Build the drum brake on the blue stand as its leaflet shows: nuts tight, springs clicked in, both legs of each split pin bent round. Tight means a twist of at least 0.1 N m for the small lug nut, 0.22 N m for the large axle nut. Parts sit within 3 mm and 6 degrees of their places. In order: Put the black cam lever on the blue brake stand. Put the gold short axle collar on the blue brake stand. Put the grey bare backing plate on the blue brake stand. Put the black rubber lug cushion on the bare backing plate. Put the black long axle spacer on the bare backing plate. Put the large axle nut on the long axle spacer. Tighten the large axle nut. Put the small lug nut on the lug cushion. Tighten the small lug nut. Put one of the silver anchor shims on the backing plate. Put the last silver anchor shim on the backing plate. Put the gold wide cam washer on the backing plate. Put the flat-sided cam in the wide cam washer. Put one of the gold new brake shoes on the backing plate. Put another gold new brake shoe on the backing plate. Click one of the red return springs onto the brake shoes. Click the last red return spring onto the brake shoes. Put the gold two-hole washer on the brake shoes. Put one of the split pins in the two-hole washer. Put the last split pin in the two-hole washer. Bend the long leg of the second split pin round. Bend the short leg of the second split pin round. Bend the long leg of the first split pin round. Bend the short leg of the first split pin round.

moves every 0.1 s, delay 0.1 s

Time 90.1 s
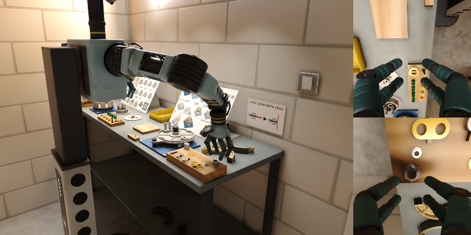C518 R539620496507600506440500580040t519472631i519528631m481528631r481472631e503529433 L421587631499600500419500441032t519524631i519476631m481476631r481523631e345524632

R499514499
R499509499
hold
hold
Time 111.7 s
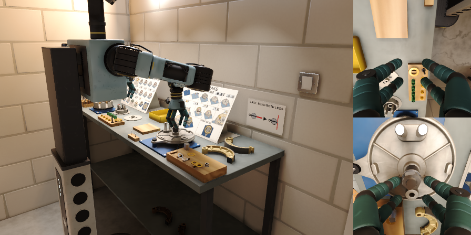C518 R498610570507600495555500584037t518474631i519527631m481526631r481473631e518541501 L421587631500600500419500441032t519524631i519476631m481476631r481523631e345524632

R502499510500419501500e502489502
R500500510500419501500e501491503
R497499510500420500500e501491502
R495500509501420500500e501492502
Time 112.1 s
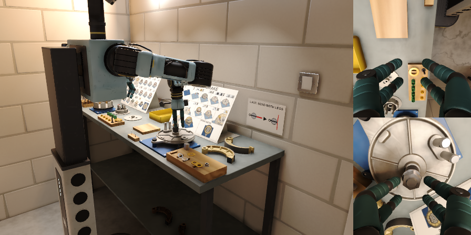C518 R499610574508600502469500595037t518474631i519527631m481526631r481473631e518537502 L421587631500600500419500441032t519524631i519476631m481476631r481523631e345524632

R493499508501420500500e501493501
R491499506500420500500e501494500
R489499504500419500500e500496502
R488499502500419500500e500495502
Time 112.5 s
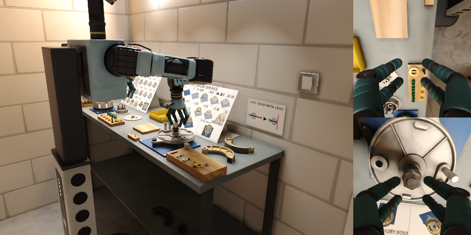C518 R497610576504600507412500547037t518474631i519527631m481526631r481473631e518535502 L421587631500600500419500441032t519524631i519476631m481476631r481523631e345524632

R488500499500419500500e500496502
R489499496501420501500e500496502
R489499494501420501500e500496502
R490499492501420501500e500495502
